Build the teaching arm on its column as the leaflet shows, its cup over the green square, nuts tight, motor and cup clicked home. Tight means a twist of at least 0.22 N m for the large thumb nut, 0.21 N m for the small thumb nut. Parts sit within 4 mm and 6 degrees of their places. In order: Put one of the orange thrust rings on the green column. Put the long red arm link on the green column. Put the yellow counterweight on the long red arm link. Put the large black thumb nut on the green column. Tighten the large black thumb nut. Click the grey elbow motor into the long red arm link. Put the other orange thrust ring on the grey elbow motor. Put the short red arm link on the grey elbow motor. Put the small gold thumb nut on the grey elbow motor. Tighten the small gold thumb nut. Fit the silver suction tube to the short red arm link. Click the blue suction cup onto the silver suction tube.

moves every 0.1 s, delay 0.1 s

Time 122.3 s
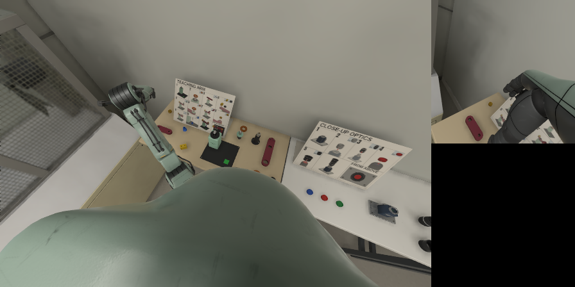C560 R413630377484598514494485599115t519487648i527625649m505626650r484626645e465643294 E516560

hold
Rm500498500
Ri497500500m500477498r500488501
Ri495500500m501448482r500451492
Ri493500499m502435455r502430465
Rm502453450r503440438
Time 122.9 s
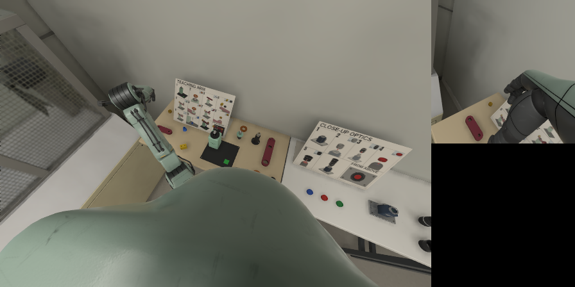C560 R413630377484598514494485599099t519487648i524624649m506586640r483593643e465643294 E516560

Rm502479464r504472444
Rm501495485r501494469
Rm501498492
Ri500501500m500500494
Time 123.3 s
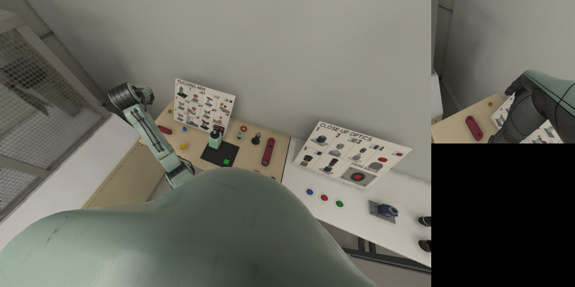C560 R413630377484598514494485599080t520487647i520621650m508552595r487549581e465643294 E516560

R509502500500499501500t500503501i500497500
R523506500499499503500t500507501i500494500
R537509500498498505500t500510501i500491500
R547511500498498507500t500511500i500490500
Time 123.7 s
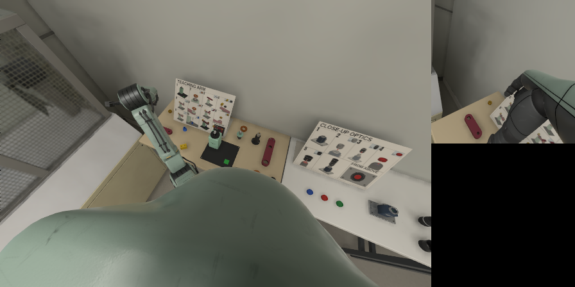C560 R420632377481597513493486599073t520492649i520616650m508553590r486548580e469645294 E516560

R551512501498498508500t500510500i500490500
R551513501498497507500t500510500i500489498
R551513500497497507500t500510499i500490493
R551513500497497507500t500510495i500495496
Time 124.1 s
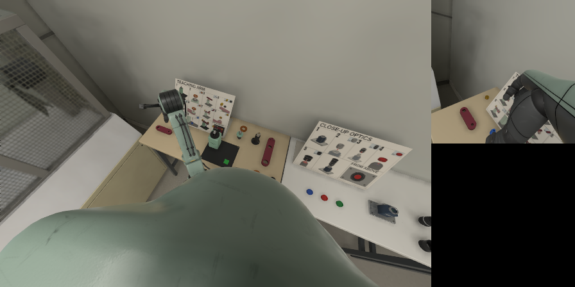C560 R441638377470595509490488599053t520505649i520602649m508553590r486548580e484652290 E516560

R551513501498497507500t500506497i499499499
R551513501498498507500t500507501i500492497m500500498r500500498
R551514501497498507500t500497503i500499498m501500500r500500499
R550516502497497507500t500501496i500501498m500500501
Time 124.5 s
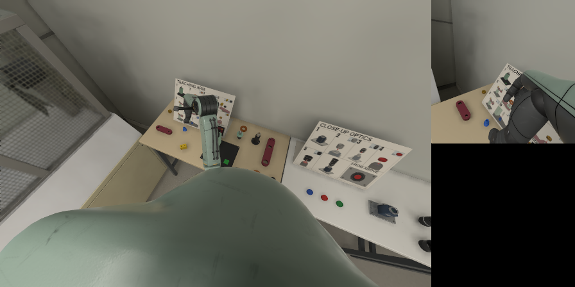C560 R464643377459591504487490599040t520514647i520594644m508553589r486548579e499656285 E516560

R549517504498497506500t500505499i500498500m500500499
R549518505498498505500t500514499i501489499m500500496r500500497
R548518505498498502500t500499498i500502500m500500501r500500501
R546518506499498498500t499496496m500500502
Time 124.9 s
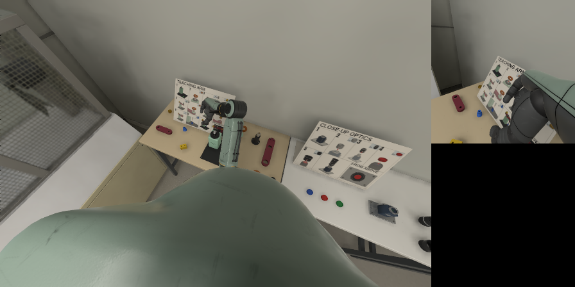C560 R485651379451587499484492598030t520521646i520589643m508553587r486548578e509657282 E516560

R545519507500499495500r500500502
R545520508500499494500t499497498
R545521508499499495500
R544522509499499495500t499500500
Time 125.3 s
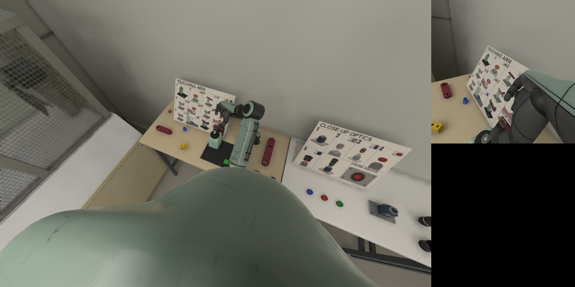C560 R506659382456590498481493598041t519515642i520598643m508553590r486548580e516656284 E516560

R543523510500499495500t501500500
R542523511500498495500t501500500
R541525512499498494500
R540527514500499493500
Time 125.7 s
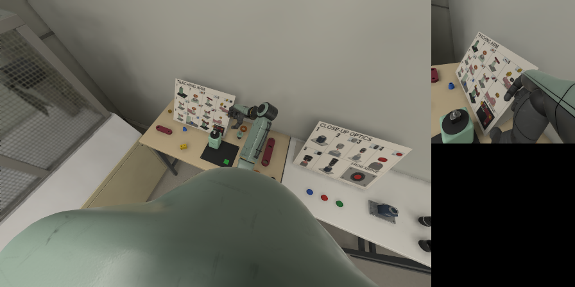C560 R525670386462592495478496597041t520515642i520598643m508553590r486548580e523653288 E516560

R537529516501499492500
R533531518502499489500
R528532521503499486500
R522535524503499485500
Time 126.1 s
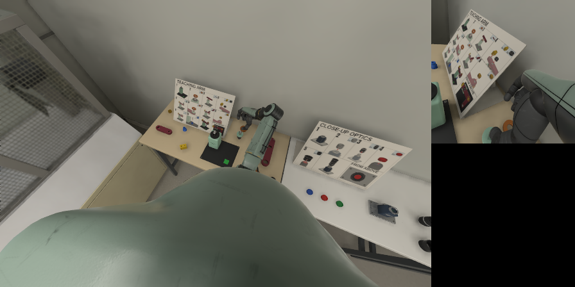C560 R542684394474597496475498597041t520515642i520598643m508553590r486548580e529648293 E516560

R518536525503499485500
R516536526503499484500
R511533520503499487500
R505527511503500492500
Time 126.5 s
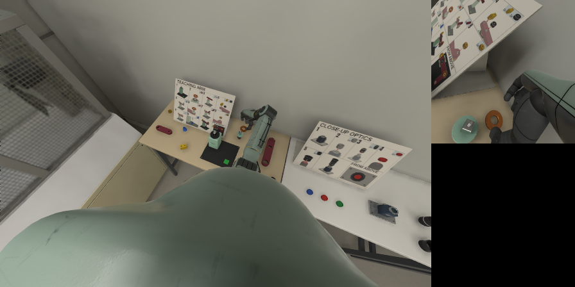C560 R551700404495600498472501596041t520515642i520598643m508553590r486548580e530644300 E516560

R502517504
R500506501
hold
hold
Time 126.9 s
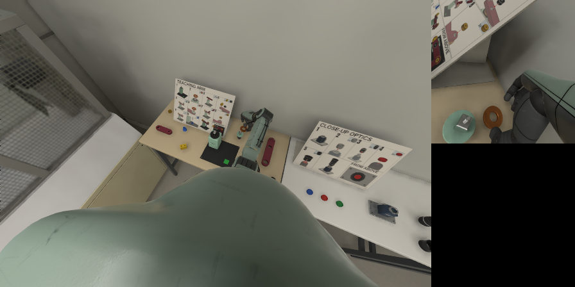C560 R553706406500600500473500596041t520515642i520598643m508553590r486548580e529644301 E516560

hold
R499501500
R499507501
R499513501
R500514501
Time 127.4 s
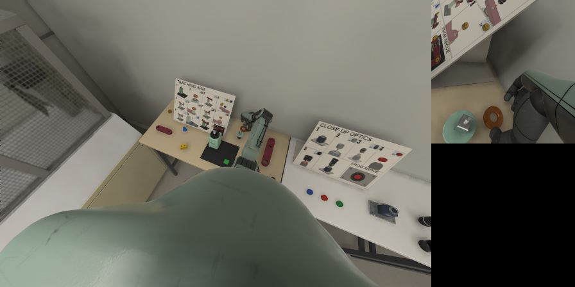C560 R552707406500600500473500596041t520515642i520598643m508553590r486548580e529644301 E516560

R500511500
R500506500
hold
hold
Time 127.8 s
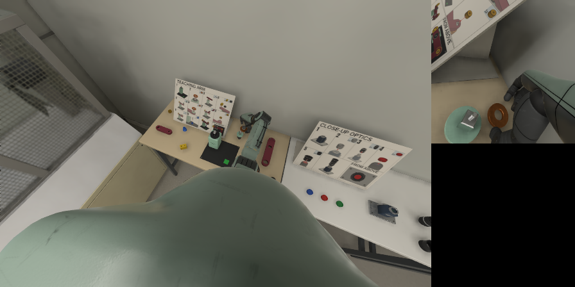C560 R552712407500600500473500596041t520515642i520598643m508553590r486548580e529643302 E516560

R500500500
R500502500
R500504500
R500505500
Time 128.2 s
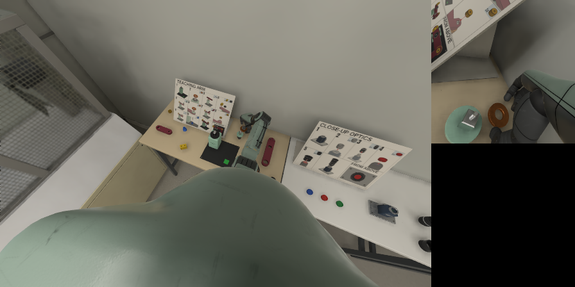C560 R552713407500600500473500596041t520515642i520598643m508553590r486548580e529643302 E516560

R500504500
R500504500
R500505500
R500505500
